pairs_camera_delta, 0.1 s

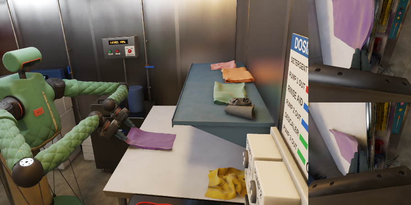R -172 215 1481, 79 59 18, -61 73 30, 2. L -139 156 1635, 74 67 -4, -57 65 50, 2. Base. Camera 1646, -8 -94 -34

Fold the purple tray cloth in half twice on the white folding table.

R: position x=-7 y=-26 z=-9 rotation rx=+0.2 ry=-1.0 rz=+2.7 grip=+1 | L: position x=-7 y=-24 z=-7 rotation rx=+1.2 ry=-0.9 rz=+2.3 grip=+1 | base forward=+0 left=+0 turn_left=+0.0
